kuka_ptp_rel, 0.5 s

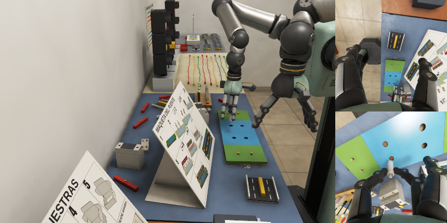R joints 113 18 -111 126 -66 9 130, 380 -52 99, 0 0 -100, 41 91 0, 10, tips 0 -16 144, 23 78 145, 0 12 146, -23 78 145. L joints 8 131 3 131 -69 37 -48, 349 400 265, 0 0 -100, 100 -8 0, 126, tips 0 76 145, 23 -74 147, 0 -74 147, -23 -74 147. Torso joints 630. Base. Camera 676 1082 636, -1 -90 -43, -100 2 -3

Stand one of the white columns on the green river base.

R: PTP_REL {A1 0.04, A2 -1.34, A3 -0.95, A4 -0.66, A5 1.15, A6 -0.34, A7 0.48}
R: GRIP(0.0)
